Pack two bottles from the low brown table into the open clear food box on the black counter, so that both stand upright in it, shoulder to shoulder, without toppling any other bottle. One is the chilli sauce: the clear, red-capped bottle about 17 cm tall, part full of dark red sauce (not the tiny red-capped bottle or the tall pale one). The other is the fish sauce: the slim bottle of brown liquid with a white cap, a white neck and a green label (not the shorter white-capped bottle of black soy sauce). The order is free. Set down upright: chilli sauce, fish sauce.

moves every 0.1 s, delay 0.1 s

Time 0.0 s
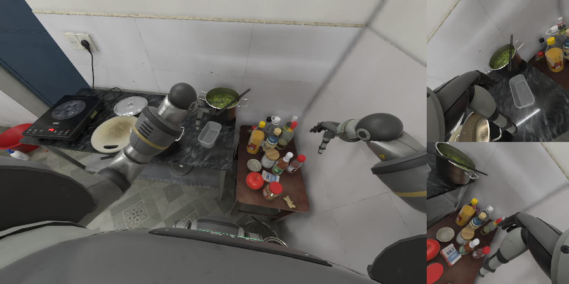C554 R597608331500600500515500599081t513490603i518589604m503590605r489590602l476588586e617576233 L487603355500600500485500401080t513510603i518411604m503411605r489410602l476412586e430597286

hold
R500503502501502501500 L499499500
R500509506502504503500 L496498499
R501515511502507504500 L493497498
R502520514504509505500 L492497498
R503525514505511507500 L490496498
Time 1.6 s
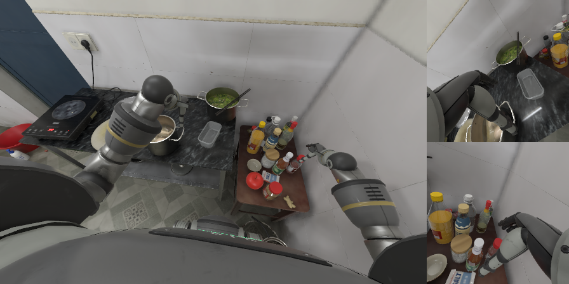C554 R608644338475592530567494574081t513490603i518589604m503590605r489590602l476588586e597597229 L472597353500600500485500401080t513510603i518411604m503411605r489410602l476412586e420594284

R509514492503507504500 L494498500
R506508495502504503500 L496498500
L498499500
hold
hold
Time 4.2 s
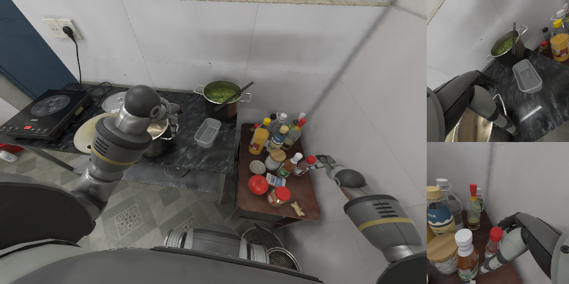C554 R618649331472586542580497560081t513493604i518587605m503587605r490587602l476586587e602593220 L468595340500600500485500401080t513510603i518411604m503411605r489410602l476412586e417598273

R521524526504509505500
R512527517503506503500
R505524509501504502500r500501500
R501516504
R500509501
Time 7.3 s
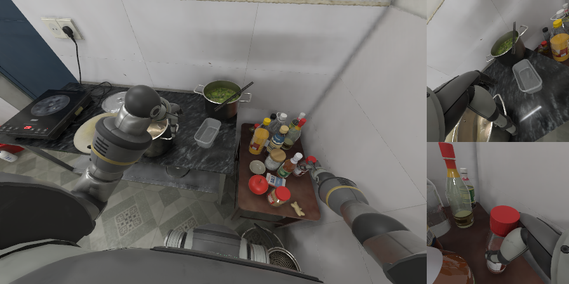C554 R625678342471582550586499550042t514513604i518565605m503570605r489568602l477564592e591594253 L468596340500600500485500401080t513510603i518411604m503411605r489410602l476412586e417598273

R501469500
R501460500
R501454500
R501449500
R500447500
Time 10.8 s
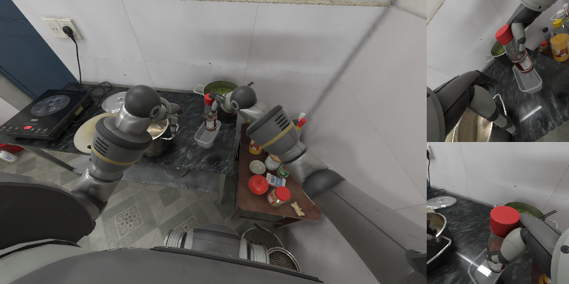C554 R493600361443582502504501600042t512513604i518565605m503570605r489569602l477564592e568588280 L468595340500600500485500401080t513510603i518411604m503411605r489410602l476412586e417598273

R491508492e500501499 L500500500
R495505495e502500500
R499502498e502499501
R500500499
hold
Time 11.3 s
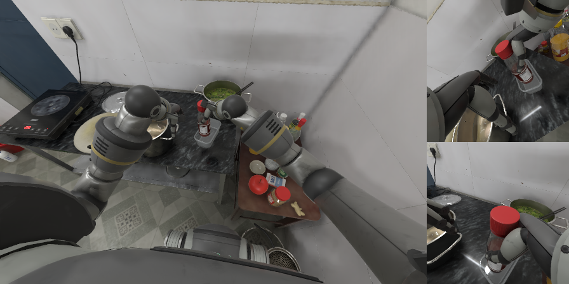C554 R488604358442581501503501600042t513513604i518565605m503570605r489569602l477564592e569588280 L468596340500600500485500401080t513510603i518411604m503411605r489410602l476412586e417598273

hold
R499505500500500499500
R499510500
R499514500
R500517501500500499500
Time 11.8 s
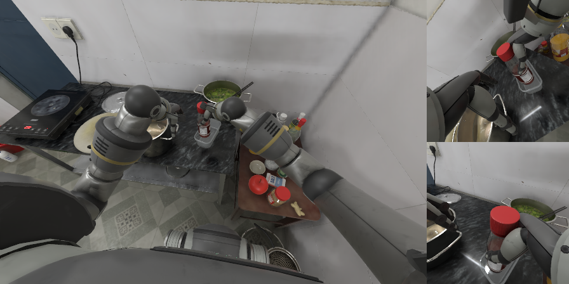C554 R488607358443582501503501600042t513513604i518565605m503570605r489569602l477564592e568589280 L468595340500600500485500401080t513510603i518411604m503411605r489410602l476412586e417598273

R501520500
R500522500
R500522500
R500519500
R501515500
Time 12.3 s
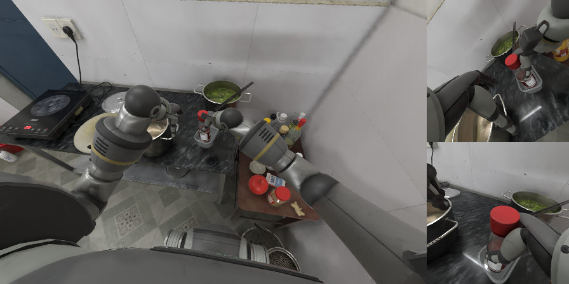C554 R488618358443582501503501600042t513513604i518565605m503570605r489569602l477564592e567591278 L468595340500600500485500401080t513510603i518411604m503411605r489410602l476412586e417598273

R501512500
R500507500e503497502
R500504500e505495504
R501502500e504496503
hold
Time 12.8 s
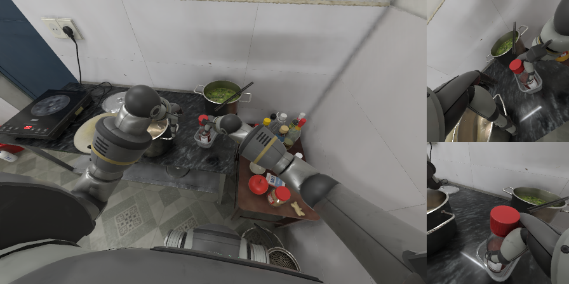C554 R488623358443582501503500600042t513513604i518565605m503570605r489569602l477564592e568591278 L468595340500600500485500401080t513510603i518411604m503411605r489410602l476412586e417598273

hold
R500500500
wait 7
Rt501531491i499484497
Rt500515497i499492499m500495499r501497500
Rt500499500i500500501m500500501r500500501
Ri500501500m500501500r500501500l500501500
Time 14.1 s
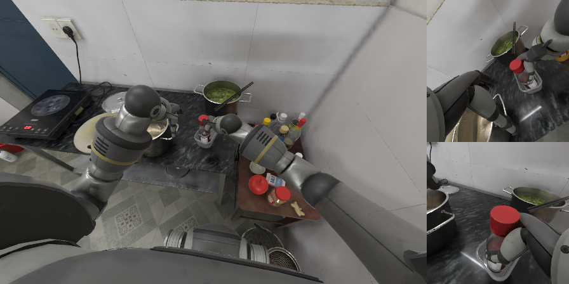C554 R488623358443582501503501600043t513512604i518565605m503570605r489569602l477564592e568590278 L468596340500600500485500401080t513510603i518411604m503411605r489410602l476412586e417598273

hold
Rt500501500i500500499m500501500r500501499l500502500
Rt500499500i500501500m500502500r500502500l500503500
Rt500495500i500505500m500505500r500505500l500506500
Rt499490499i499510500m500508500r500508500l500511499
Rt499489500i499512500m500510500r500510500l500512498
Rt499490500i500511500m500511500r500511500l500511497
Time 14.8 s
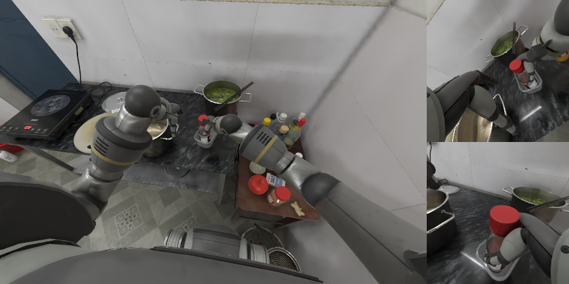C554 R488623358443582501503501600056t513506604i518572605m503576605r489575602l477571592e568590278 L468596340500600500485500401080t513510603i518411604m503411605r489410602l476412586e417598273

Ri500505500m500506500r500507500
Rt500498500m500502500r500502500
R502497500m500499500r500499500
R505493500m500498500r500498500
R511486500m500497500
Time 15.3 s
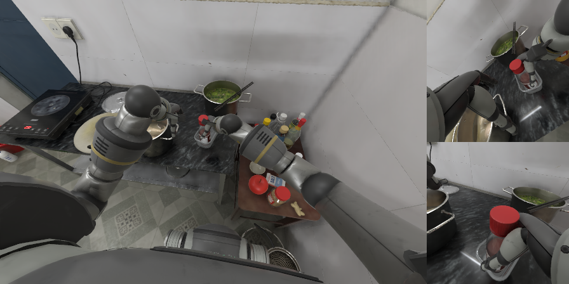C554 R488623358443582501503501600074t512497604i518581605m503585605r489584602l477582589e569590278 L468596340500600500485500401080t513510603i518411604m503411605r489410602l476412586e417598273

R517478499m500497500
R524471501
R531467503
R539473504500501501500
R546485504501503503500
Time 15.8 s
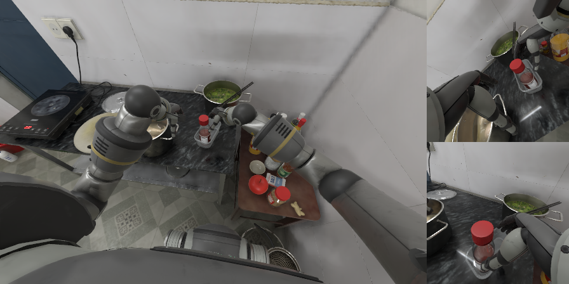C554 R499610358443582501503500600072t512497604i518581605m503582605r489583602l477582589e579585279 L468595340500600500485500401080t513510603i518411604m503411605r489410602l476412586e417598273

R550495502502507504500
R552501500503510505500e528504472
R552505498503512507500
R552509496504512507500
R551510495504512507500
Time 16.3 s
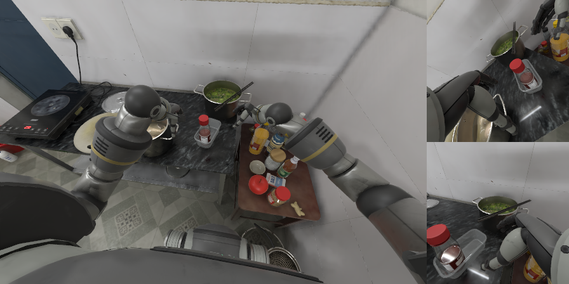C554 R526607359438577513517497598072t512497604i518581605m503582605r489583602l477582589e595584266 L468595340500600500485500401080t513510603i518411604m503411605r489410602l476412586e417598273

R550512494504512507500
R550513493504513507500
R550515492503513507500
R548516491503512507500
R548517490504512506500
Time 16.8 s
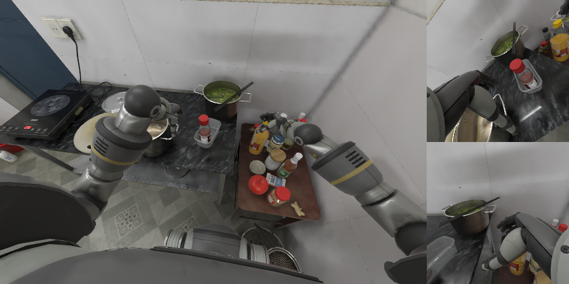C554 R553613356434567534540494591072t512497604i518581605m503582605r489583602l477582589e605585248 L468595340500600500485500401080t513510603i518411604m503411605r489410602l476412586e417598273

R548519488504513506500
R546519487504513507500
R545520485504512507500e493512471
R544522484504512507500e488515472
R543524482504513507500e487513475
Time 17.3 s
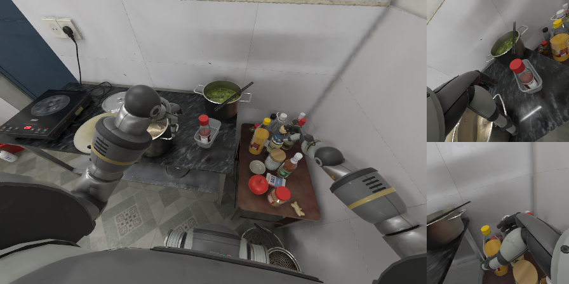C554 R579622350436555553561494579072t512497604i518581605m503582605r489583602l477582589e606588232 L468595340500600500485500401080t513510603i518411604m503411605r489410602l476412586e417598273

R542525481504513507500e488511478
R540526479503512506500e490509481
R537529477503512506500e491507483
R532530476503511506500e496503487
R525532475502508504500e501498492
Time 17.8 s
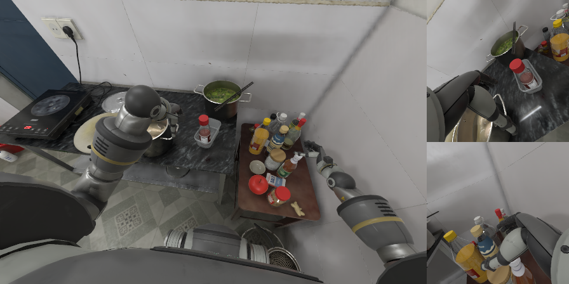C554 R602636339444544570578498563072t512497604i518581605m503582605r489583602l477582589e601593220 L468596340500600500485500401080t513510603i518411604m503411605r489410602l476412586e417598273

R516530481501504502500e502498499
R506527488e500500505
R500521495
R498513500
R498506502
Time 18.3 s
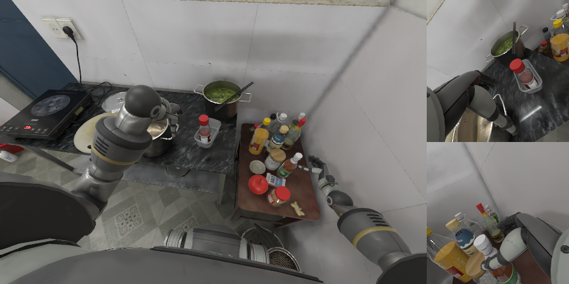C554 R609651331448540575582501557072t512497604i518581605m503582605r489583602l477582589e602593220 L468596340500600500485500401080t513510603i518411604m503411605r489410602l476412586e417598273

hold
hold
R499500502t500501500r500499500l500496502
R494504508t500504500i500496500m500496500r500495500l500488503
R489507515501500500500t500505500i500495500m500495500r500494500l500488503
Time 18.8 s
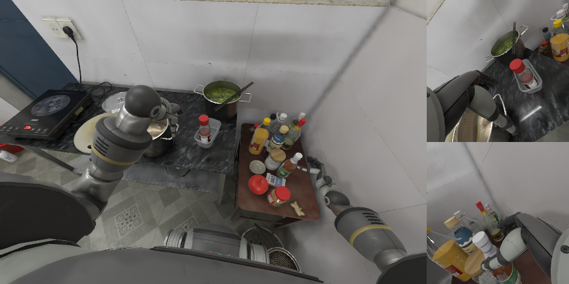C554 R608653332448540575582501557072t512497604i518581605m503582605r489582602l476581589e601594222 L468596340500600500485500401080t513510603i518411604m503411605r489410602l476412586e417598273

R486509520t500505500i500495500m500495500r500494500
R486510521t500505500i500495500m500495500r500494500l500495500
R488509519t500505500i500495500m500495500r500494500l500496500
R489508516t500505500i500495500m500495500r500494500l500496500
R492506512t500505500i500495500m500495500r500495500l500495500
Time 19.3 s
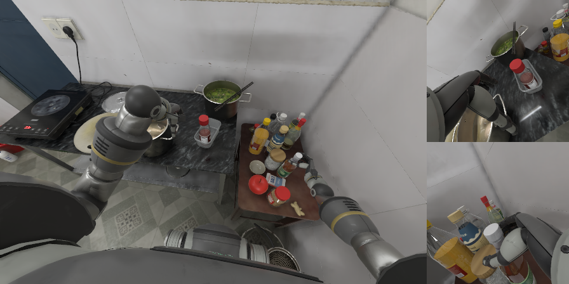C554 R602657341448539576582500557057t513504604i518574605m503574605r489573602l477567592e595598232 L468596340500600500485500401080t513510603i518411604m503411605r489410602l476412586e417598273

R494504508t500505500i500495500m500495500r500495500
R497502504t500505500i500495500m500495500r500495500l500495500
R499501501t500505500i500495500m500495500r500495500l500501500
Rt500504500i500495500m500495500r500495500l500502500
Rt500504500i500495500m500495500r500495500
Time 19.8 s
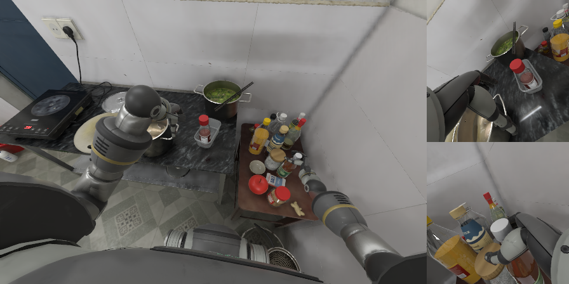C554 R599659345448539576582500557042t513512604i517566605m503567605r489565602l477562592e593599236 L468596340500600500485500401080t513510603i518411604m503411605r489410602l476412586e417598273

Rt500504500i500495500m500495500r500495500
Rt500504500i500495500m500495500r500495500
Rt500504500i500495500m500495500r500496500
Rt500504500i500495500m500495500r500496500
Rt500505500i500495500m500495500r500496500
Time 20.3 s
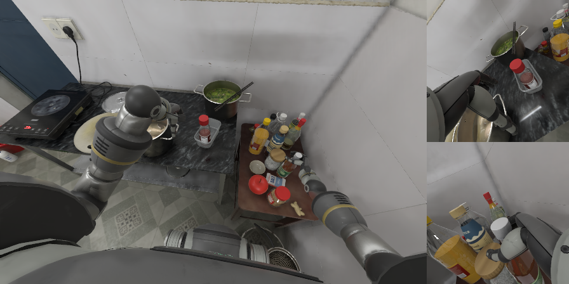C554 R599659345448539576582500557029t513517605i517558605m503559605r489558602l477565592e592599236 L468596340500600500485500401080t513510603i518411604m503411605r489410602l476412586e417598273

Rt500505500i500495500m500495500r500496500
Rt500505500i500495500m500495500r500496500
Rt500505500i500495500m500495500r500495500
Rt500504500i500495500m500495500r500495500
Rt500505500i500495500m500495500r500495500
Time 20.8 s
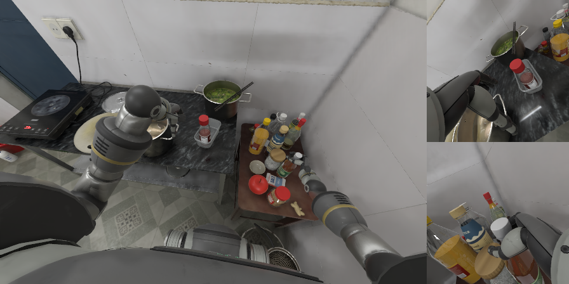C554 R599659345448539576582500557015t513524605i517551605m503551605r489552602l477565592e592599236 L468596340500600500485500401080t513510603i518411604m503411605r489410602l476412586e417598273

Rt500505500i500494500m500494500r500501500
Rt500505500i500494500m500494500
Rt500505500m500495500
Rt500505500
Rt500505498i500495498m500498499r500499500
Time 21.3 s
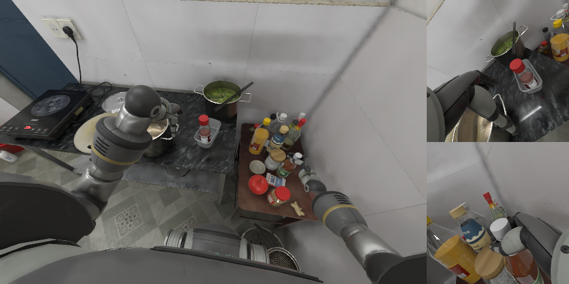C554 R599659345448539576582500557000t513531605i518544606m503543606r489551602l477565592e593599236 L468596340500600500485500401080t513510603i518411604m503411605r489410602l476412586e417598273

Rt502517492i499489495m500496497r500498499
Rt503527485i498484492m501493495r501496499l500499500
Rt504528485i498484492r501496499
Rt504524487i498483492
Rt504522488i497483491r500497499l500498500
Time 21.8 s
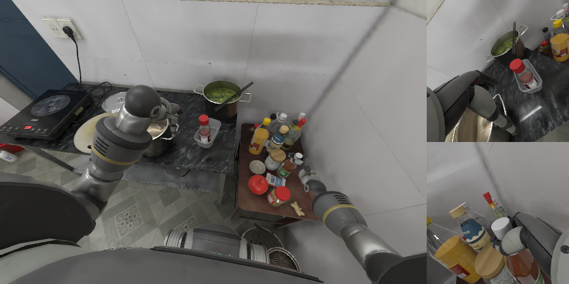C554 R599659345448539576582500557000t513538602i519541605m505540603r490549602l477564592e592599236 L468596340500600500485500401080t513510603i518411604m503411605r489410602l476412586e417598273

Ri497482490
Ri498481490
Ri498482491l500498500
hold
Ri498481490
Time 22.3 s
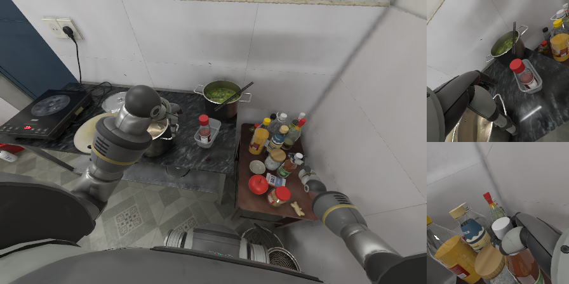C554 R599659345448539576582500557000t512538602i518542605m505540603r490548601l477563592e592599236 L468596340500600500485500401080t513510603i518411604m503411605r489410602l476412586e417598273

R500498500m499494497
R501491499
R502483499t505522488
R501474499r500499500
R501466498
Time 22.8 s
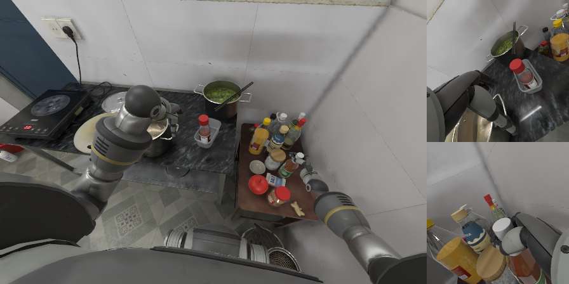C554 R600656345448539576582500557000t512538602i518540605m503539604r490546601l477563592e593599233 L468596340500600500485500401080t513510603i518411604m503411605r489410602l476412586e417598273

R502458497r500499500
R501452497
R499448497t506522489r500499500
R493449500500499499500
R479455506501496500500t507521489r500499500l500498500
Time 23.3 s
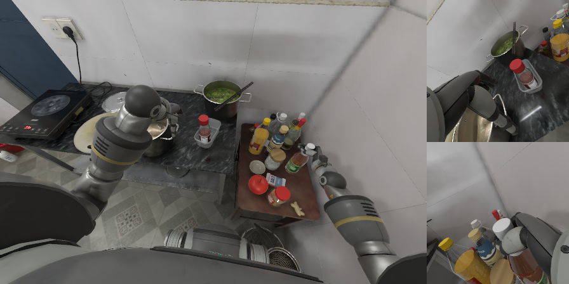C554 R600633344448539576582500557000t512538602i518540605m503539603r490545601l477562592e592600222 L468596340500600500485500401080t513510603i518411604m503411605r489410602l476412586e417598273

R466461511501494500500t507522488m501494497
R460465513501493500500r500499500
R458467513501492501500i498481490r500499500
R458468513500492501500
R458469514500492500500r500499500
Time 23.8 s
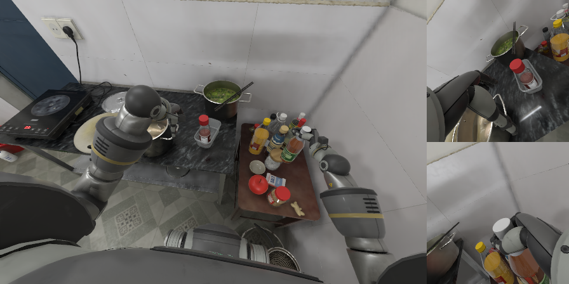C554 R582612349440538570576500565000t512538602i518541605m505539604r490544601l477562592e586603224 L468596340500600500485500401080t513510603i518411604m503411605r489410602l476412586e417598273

R457470514501492500500t506522488
R456470514501492500500r500499500
R456471514501492501500i498479489
R456471514500492500500r500499500
R456472514500492500500t506521489r500498499l500498500
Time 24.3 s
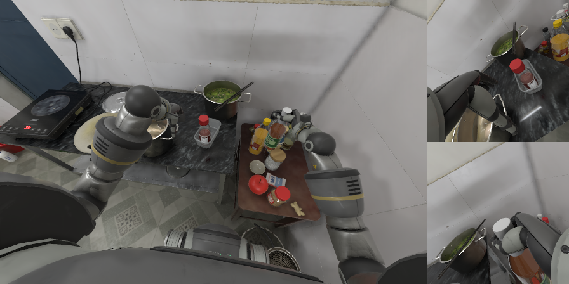C554 R558596356430536562566499575000t513538602i518542605m505539604r490543601l477561592e581605237 L468596340500600500485500401080t513510603i518411604m503411605r489410602l476412586e417598273

R456472514501492501500i498480489
R455474514501492500500l500498500
R455474514501492500500l500498500
R455474515500492500500e479494533
R454475515500492500500l500498500e483491534
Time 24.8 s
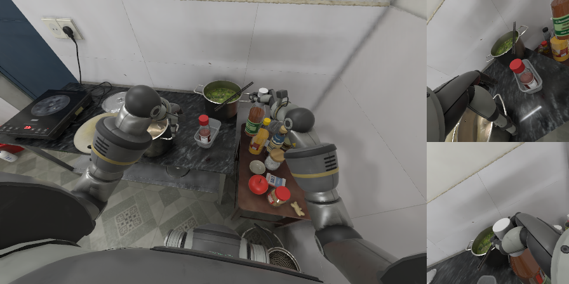C554 R534581364421534551554498584000t513538602i518541605m505539604r490542600l477560592e573603254 L468596340500600500485500401080t513510603i518411604m503411605r489410602l476412586e417598273

R453476515501492500500e492485535
R454477515501492501500e500479536
R453478515501492501500l500498500e503474537
R455481515500493500500e503471536
R460486514500494500500e496476530
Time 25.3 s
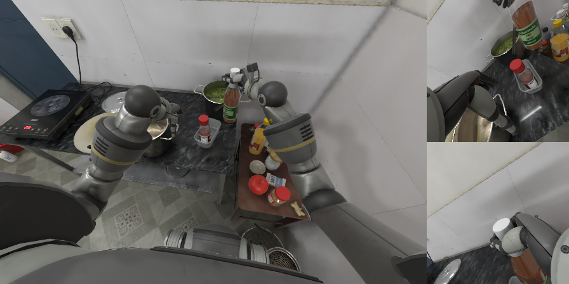C554 R508568372414532539540498592000t513538602i518541605m505539604r490542600l477559592e569594273 L468595340500600500485500401080t513510603i518411604m503411605r489410602l476412586e417598273

R466492512501495500500
R473497509500497500500
R480500506500498500500
R489502503
R495503502
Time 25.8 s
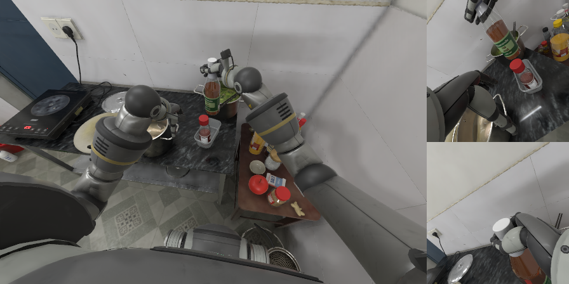C554 R490565378411531532533498594000t513538602i518541605m505539604r490541600l477559592e563587283 L468596340500600500485500401080t513510603i518411604m503411605r489410602l476412586e417598273

hold
hold
hold
hold
R499501495
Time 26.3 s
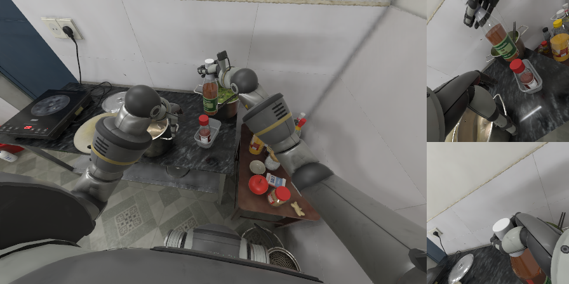C554 R489566379411531532533497594000t513538602i518541605m505539604r490541600l477559592e562587284 L468595340500600500485500401080t513510603i518411604m503411605r489410602l476412586e417598273

R498503492499500500500
R498504493
R500505496499500501500
R500509498t507520490
R500512499
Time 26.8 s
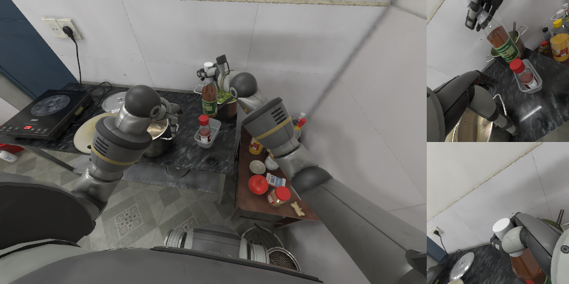C554 R488568376410531532533499594000t513538602i518541605m505539604r490541600l477559592e562589282 L468596340500600500485500401080t513510603i518411604m503411605r489410602l476412586e417598273

R500517499
R501520500
R501524500
R500526499l500498499
R500527499
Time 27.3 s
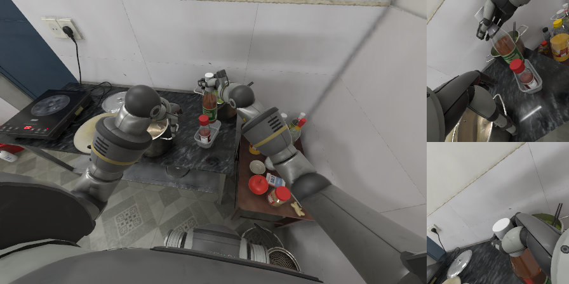C554 R488578376410530531533499594000t513537603i518541605m505539604r490541600l477559592e562592278 L468596340500600500485500401080t513510603i518411604m503411605r489410602l476412586e417598273

R500526499
R500526500i498480489
R500526500
R500524499
R500522498
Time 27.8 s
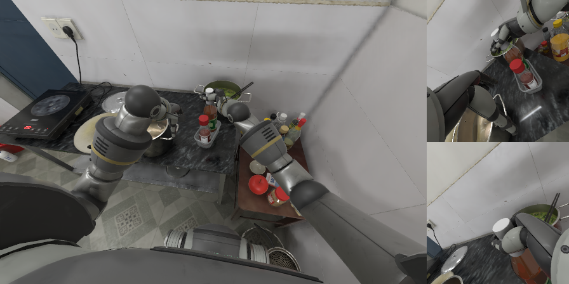C554 R488593376410530531533499594000t513537603i518541605m505539604r490541600l477558591e561595274 L468596340500600500485500401080t513510603i518411604m503411605r489410602l476412586e417598273

R500518499
R500514499
R500508499
R500505499
hold
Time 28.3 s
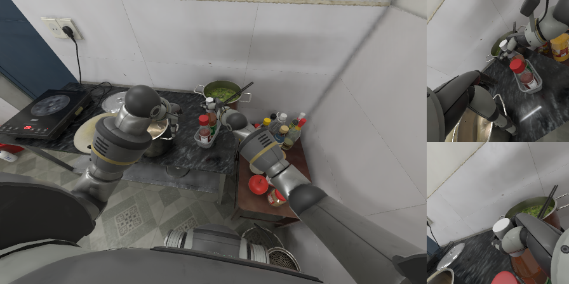C554 R488602375410530531533499594000t513537603i518541605m505539604r490541600l477558591e561597272 L468596340500600500485500401080t513510603i518411604m503411605r489410602l476412586e417598273

hold
hold
R500499500
hold
hold
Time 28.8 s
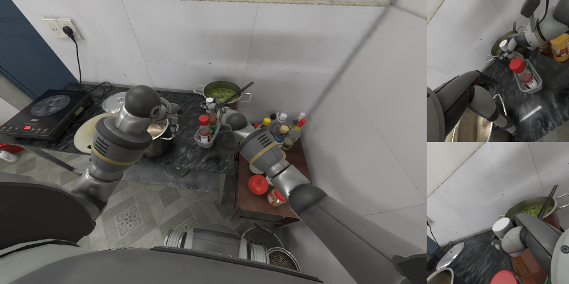C554 R488602375410531531533499595000t513537603i518541605m505539604r490541600l477558591e561597273 L468596340500600500485500401080t513510603i518411604m503411605r489410602l476412586e417598273

hold
hold
hold
Rt507519490
Ri498481489
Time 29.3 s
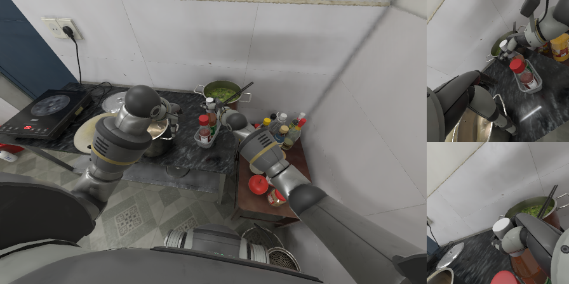C554 R488602375410531531533499594000t513537603i518541605m505539604r490541600l477558591e561597273 L468596340500600500485500401080t513510603i518411604m503411605r489410602l476412586e417598273

R500500500t504513493i499487494m499496498
Rt500502498i501498499m499500500l500499500
Rt499497499i502503501m499502501l500501500
Rt499497499i502503501m500503501r500501500
Rt499497500i501503501r500502500l500502500
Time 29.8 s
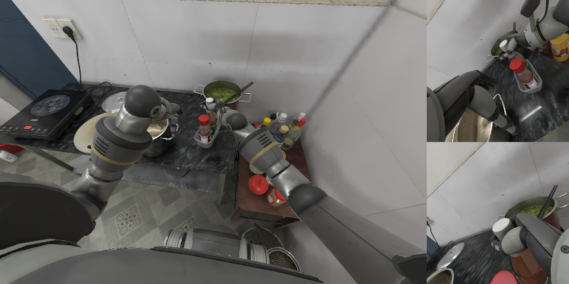C554 R488602375410531531533499595000t513536602i519543606m504539604r490541600l477558591e561597273 L468595340500600500485500401080t513510603i518411604m503411605r489410602l476412586e417598273

Rt499497500i500502500m500503500l500502500
Rt499495500i500503499m501504500r500504500l500504500
Rt499492501i499509499m501510500r500508501l500506500
Rt500488502i499514500m500511501r500509501l500509500
Rt500487502i499513500m499514501r500511502l500508501
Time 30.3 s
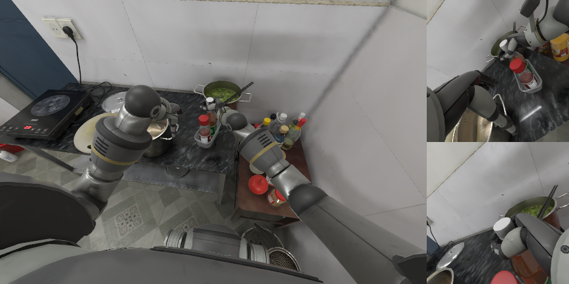C554 R488602375410531531533499595004t512530602i519548605m505545604r490546600l477563591e561597273 L468596340500600500485500401080t513510603i518411604m503411605r489410602l476412586e417598273

Rt500487501i500511500m499513500r500513501l500509501
Rt500487501i500510500m499513500r500515501l500508499
Rt501488501i500510500m499512500l500508498
Rt501488500i500511500m499512500r500512500l500509496
Rt501489500i499510500m500511500r500513500l500509496
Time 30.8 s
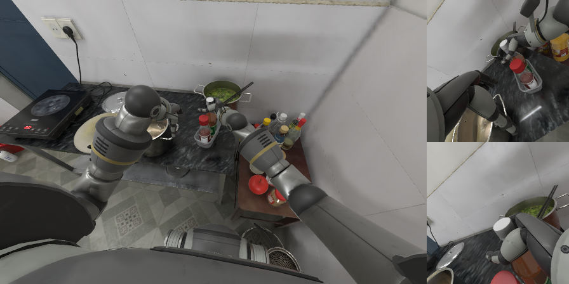C554 R488602375410531531533499594043t512511604i518566606m503565605r490565602l477577591e561597273 L468596340500600500485500401080t513510603i518411604m503411605r489410602l476412586e417598273

Rt500493500r500509500l500506497
Rt500498500
Ri500501500l499502499
R501500500l500499500
R504500498l500498501
